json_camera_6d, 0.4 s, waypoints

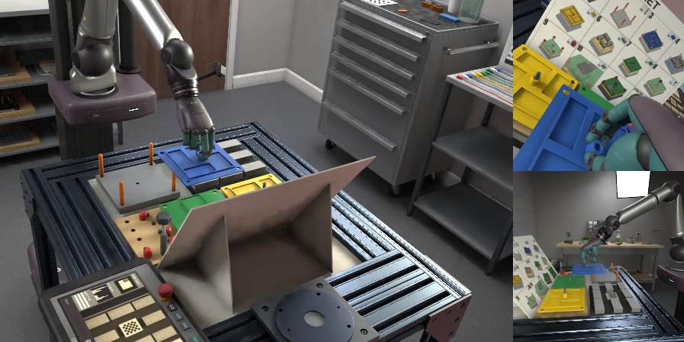R -135 -43 1291, -9 84 53, 50 50 -71, 9, tips 16 34 124, 24 57 125, 6 59 125, -10 43 56, -22 42 51. Base. Camera 1643, 9 -84 -53
{"arm": {"position": [-0.135, -0.043, 1.291], "rotation": [0.862, -0.206, 0.464, 0.500, 0.499, -0.707], "gripper": 0.009, "thumb": [0.016, 0.034, 0.124], "index": [0.024, 0.057, 0.125], "middle": [0.006, 0.059, 0.125], "ring": [-0.010, 0.043, 0.056], "little": [-0.022, 0.042, 0.051]}, "base": [0.000, 0.000, 0.000]}

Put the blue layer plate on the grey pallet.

{"arm": {"position": [-0.293, -0.056, 1.302], "rotation": [0.877, -0.193, 0.440, 0.473, 0.507, -0.721], "gripper": 0.000, "thumb": [0.017, 0.050, 0.118], "index": [0.022, 0.048, 0.122], "middle": [0.006, 0.051, 0.122], "ring": [-0.010, 0.042, 0.056], "little": [-0.021, 0.042, 0.051]}, "base": [0.000, 0.000, 0.001]}
